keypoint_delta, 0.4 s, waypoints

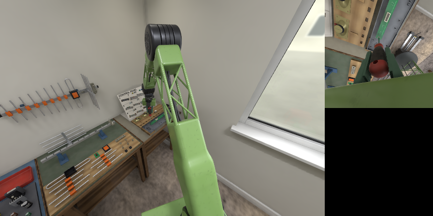R -115 598 806, 0 100 -1, 100 0 -6, 32. Base. Camera 761, 0 56 83, 100 0 0

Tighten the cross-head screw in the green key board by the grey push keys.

R500504501534500505465500492 B500500500
